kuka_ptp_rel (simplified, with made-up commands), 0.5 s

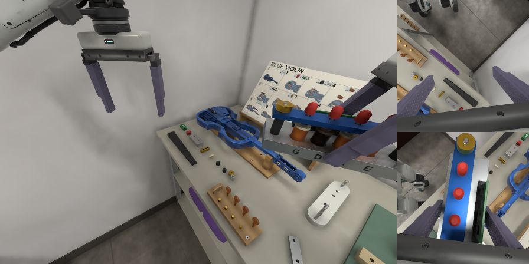R joints 123 62 -92 106 -57 90 -25, 416 -213 337, 11 38 -92, 97 -26 1, 86. L joints 112 36 -81 80 -75 115 -131, 485 217 345, 0 0 -100, 0 100 0, 128. Torso joints 397. Base. Head 7 37. Camera 158 10 531, 80 10 -60, 13 -99 0

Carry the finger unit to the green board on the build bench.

R: PTP_REL {A1 0.03, A2 0.05, A3 0.02, A4 0.01, A5 0.02, A6 0.06, A7 -0.01}
R: GRIP(76.3)
SET_base({forward 0.0, left 0.0, turn_left -17.29})
